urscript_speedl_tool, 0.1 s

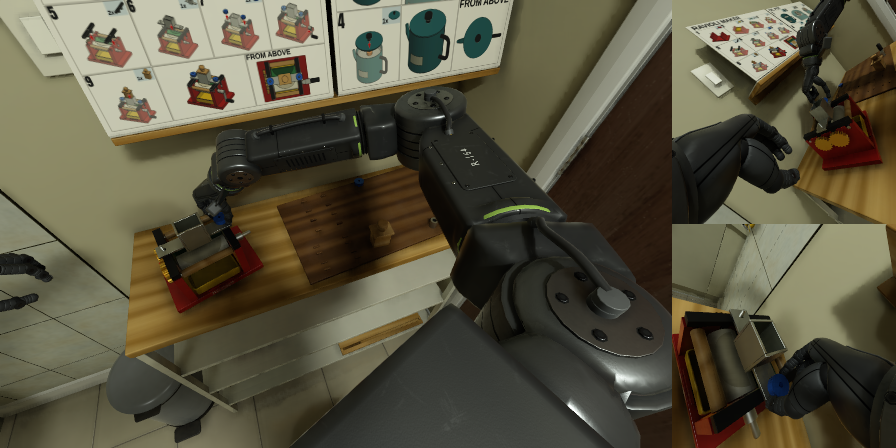R -245 463 410, 1 100 2, -91 0 40, 19, tips 13 18 105, 14 61 106, 5 38 58, -9 35 52, -18 34 48. L -461 406 215, 16 89 42, -33 46 -83, 20, tips 12 -23 104, 18 -56 105, 3 -55 105, -10 -56 102, -23 -58 92. Base. Head -38 50. Camera 605, 0 76 65, 100 0 0

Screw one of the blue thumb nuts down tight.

speedl(in_tool([0.000, 0.000, 0.000, 0.00, 0.00, 0.00]), a=5) # right
rq_move(218) # right
set_thumb([-0.039, 0.028, 0.001]) # right
set_index([0.044, -0.029, 0.001]) # right
set_middle([0.000, 0.000, 0.000]) # right
set_ring([0.000, 0.000, 0.000]) # right
set_little([0.000, 0.000, 0.000]) # right
speedl(in_tool([0.000, 0.000, 0.000, 0.00, 0.00, 0.00]), a=5) # left
rq_move(191) # left
set_thumb([0.000, 0.000, 0.000]) # left
set_index([0.000, 0.000, 0.000]) # left
set_middle([0.000, 0.000, 0.000]) # left
set_ring([0.000, 0.000, 0.000]) # left
set_little([0.000, 0.000, 0.000]) # left
set_base([0.000, 0.000, 0.00])
set_head([0.00, 0.00])
